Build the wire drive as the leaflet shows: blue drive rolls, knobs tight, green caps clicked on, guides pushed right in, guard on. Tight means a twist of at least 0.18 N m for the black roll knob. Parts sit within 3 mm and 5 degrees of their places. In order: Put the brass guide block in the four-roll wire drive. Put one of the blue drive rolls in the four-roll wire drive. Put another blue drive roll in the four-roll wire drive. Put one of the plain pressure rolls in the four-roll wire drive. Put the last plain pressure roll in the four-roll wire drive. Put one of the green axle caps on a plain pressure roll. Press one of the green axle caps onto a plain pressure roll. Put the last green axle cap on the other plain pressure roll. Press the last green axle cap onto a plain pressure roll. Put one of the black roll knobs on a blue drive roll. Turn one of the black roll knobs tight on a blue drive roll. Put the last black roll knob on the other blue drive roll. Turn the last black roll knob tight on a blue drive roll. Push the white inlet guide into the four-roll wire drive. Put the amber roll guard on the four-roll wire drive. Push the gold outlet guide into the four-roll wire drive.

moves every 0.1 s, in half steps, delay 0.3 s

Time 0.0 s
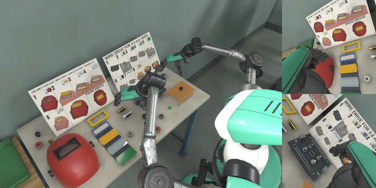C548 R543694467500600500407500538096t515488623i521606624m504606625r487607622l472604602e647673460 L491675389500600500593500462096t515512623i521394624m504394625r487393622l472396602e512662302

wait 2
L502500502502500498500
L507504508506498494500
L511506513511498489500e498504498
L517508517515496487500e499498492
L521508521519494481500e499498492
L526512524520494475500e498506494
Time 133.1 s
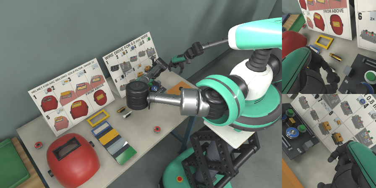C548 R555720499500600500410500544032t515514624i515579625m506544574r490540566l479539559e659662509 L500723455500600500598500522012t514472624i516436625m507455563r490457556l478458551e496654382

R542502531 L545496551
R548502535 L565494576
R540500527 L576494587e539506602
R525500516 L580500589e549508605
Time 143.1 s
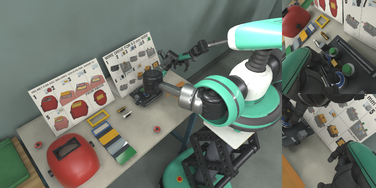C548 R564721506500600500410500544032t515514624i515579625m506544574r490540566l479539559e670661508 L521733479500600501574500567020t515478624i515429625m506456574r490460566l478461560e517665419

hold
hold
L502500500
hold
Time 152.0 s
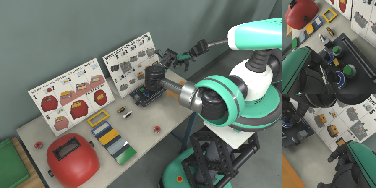C548 R564721506500600500410500544032t515514624i515579625m506544574r490540566l479539559e670661508 L522733479501600500580500560012t516472625i515434626m506457574r490460566l479461559e515662418

L498498500502614500500m500500497r500500497l500500498
L498498502500614500500m500500497l500500498e453464427
L498498504500612500500i501514496m500500497r500500497l500500498
L498498504500612500500e463468420
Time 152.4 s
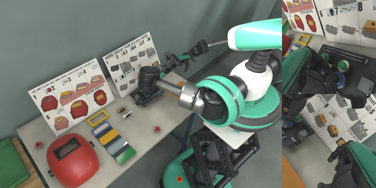C548 R565721506500600500410500544032t515514624i515579625m506544574r490540566l479539559e670661508 L521733479500600500600500493011t514472624i516436625m506457570r490460562l479461556e506656408

L498498502502614498500t503484496m500500497r500499497l500499498
L498500502502614498500e475470425
L498500502502608498500m500500497r500499498l500499498
L498500502502586498500e494468472
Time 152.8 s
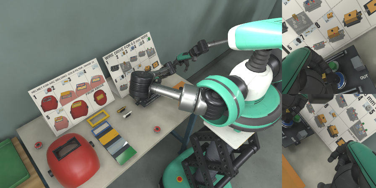C548 R565721506500600500410500544032t515514624i515579625m506544574r490540566l479539559e670661508 L521733480500600499564499423011t515473624i515436625m507457567r490460559l479460553e499650392

L498498504502562498500e502462500
L498500504500548498500t501484495m500499498r500499499l500499499
L500500502500544498500
L498500502500542498500e507482516
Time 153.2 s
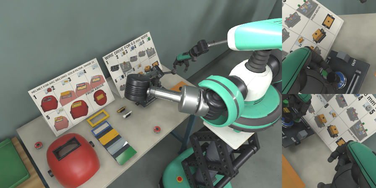C548 R564721506500600500410500544032t515514624i515579625m506544574r490540566l479539559e670661508 L521733480500600500507500400011t516473624i515436625m507457564r490459557l478459551e497643386

L498500504500542500500m500499500r499498499e498514498
L498498504500544500500
L498498502500546500500e488570477
L498498502500548498500e493576480
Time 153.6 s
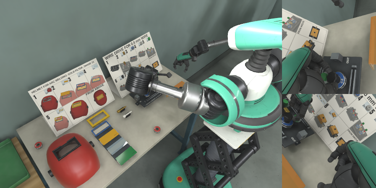C548 R565721506500600500410500544032t515514624i515579625m506544574r490540566l479539559e670661508 L521733480500600500476500403012t516473624i515437625m507455562r490458556l478458551e498639388

L498500502500552498500e499576490
L498500502500570500500e509578511
L498500500500592500500t498484496
L498500500500608498500
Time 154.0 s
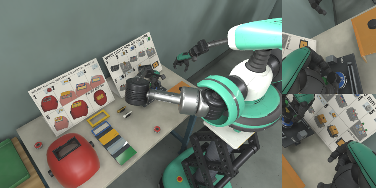C548 R564720506500600500410500544032t515514624i515579625m506544574r490540566l479539559e670661508 L521733480500600500445500416012t517473624i515437625m507455563r490457556l478458551e497653384

L500500502500614496500e539524598
L500500502500616498500
L500498500500616500500
L502498500498614500500i503516495e571496610
